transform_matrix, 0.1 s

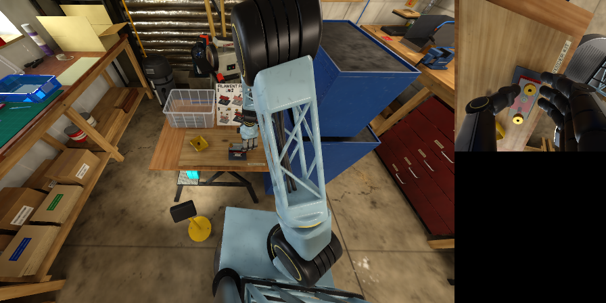R 595 158 131, 0 0 -100, -93 -37 0, 37, tips 0 -31 176, 30 28 178, 0 29 178, -30 28 178. Camera 12 211 870, 57 6 -82, 11 -99 0
matrix: 0.367 -0.930 -0.002 0.595 -0.930 -0.367 -0.002 0.158 0.001 0.003 -1.000 0.131; gripper: 0.037; thumb: 0.000 -0.031 0.176; index: 0.030 0.028 0.178; middle: 0.000 0.029 0.178; ring: -0.030 0.028 0.178

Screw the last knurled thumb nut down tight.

matrix: 0.391 -0.920 -0.002 0.595 -0.920 -0.391 -0.002 0.159 0.001 0.003 -1.000 0.133; gripper: 0.036
